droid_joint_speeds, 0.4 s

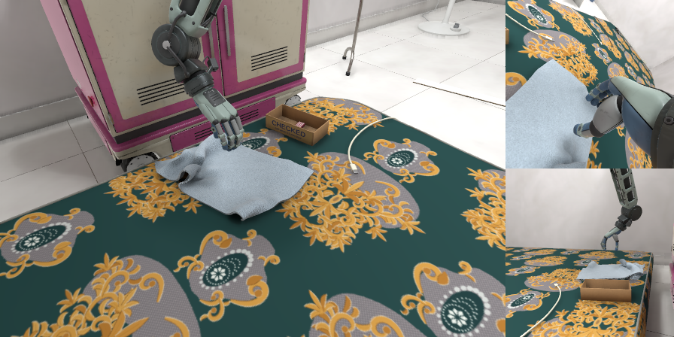R joints 116 89 -34 84 -62 -60 35, -173 -562 120, 0 0 -100, 24 -97 0, 45, tips 12 10 105, 18 68 105, 3 68 105, -11 68 103, -23 70 92. Camera -454 -1074 507, 43 64 -64, 81 -59 -3

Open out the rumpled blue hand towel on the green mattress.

[-0.11, -0.07, 0.06, 0.01, 0.08, 0.14, 0.11, 0.43, 0.000, 0.000, 0.000, 0.000, 0.000, 0.000, 0.000, 0.000, 0.000, 0.000, 0.000, 0.000, 0.000, 0.000, 0.000]
